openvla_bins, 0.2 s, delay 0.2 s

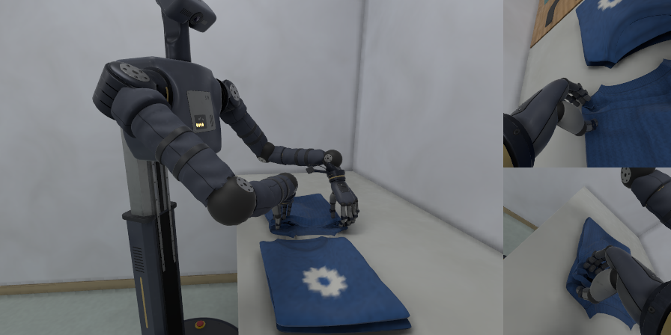R 93 195 951, 2 93 36, 3 -36 93, 42, tips 15 19 124, 21 75 126, 4 75 126, -12 76 122, -27 78 109. L 314 189 959, -3 93 36, -30 -35 89, 42, tips 15 -18 124, 21 -75 125, 4 -75 126, -12 -76 121, -28 -78 110. Base. Camera 447, -2 -97 -23

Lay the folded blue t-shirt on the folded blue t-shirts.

128 133 129 128 128 128 111 128 128 128 128 128 128 128 128 128 128 128 128 128 128 128 127 134 129 128 128 128 111 128 128 128 128 128 128 128 128 128 128 128 128 128 128 128 128 128 128
